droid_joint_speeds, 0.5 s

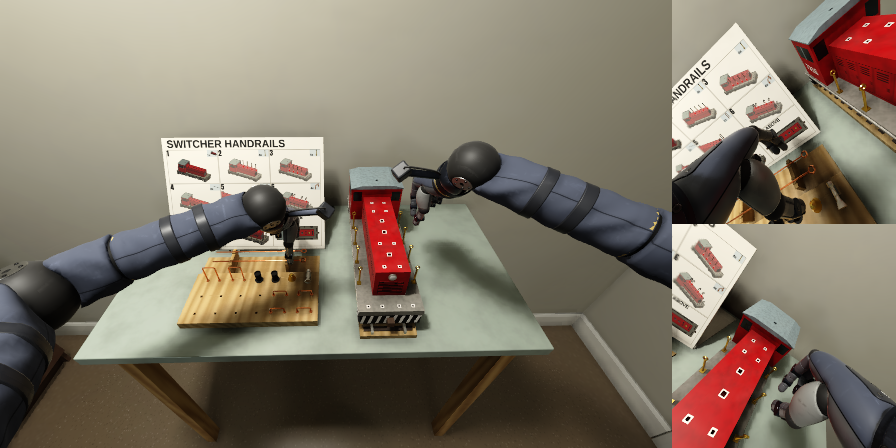R joints 81 46 -77 100 -126 72 -123, 625 -191 974, 5 5 -100, 100 0 5, 4, tips 15 32 125, 16 60 125, 6 43 74, -10 40 66, -21 39 59. L joints 73 31 -78 96 42 -78 66, 613 94 897, 0 0 -100, -100 0 0, 73, tips 15 -3 125, 24 -89 125, 6 -92 125, -10 -40 66, -22 -39 60. Torso joints 655. Base. Camera 135 -2 1375, 76 -2 -65, -2 -100 0

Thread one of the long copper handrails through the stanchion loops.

[0.00, 0.00, 0.00, 0.00, 0.00, 0.00, 0.00, 0.95, 0.000, 0.000, 0.000, 0.000, 0.000, 0.000, 0.000, 0.000, 0.000, 0.000, 0.000, 0.000, 0.000, 0.000, 0.000, -0.11, -0.03, -0.04, -0.10, -0.11, 0.12, 0.01, 0.69, 0.000, -0.038, 0.000, 0.000, 0.041, 0.000, 0.000, 0.037, 0.000, 0.000, 0.000, 0.000, 0.000, 0.000, 0.000, 0.000, 0.000, 0.000, 0.000]
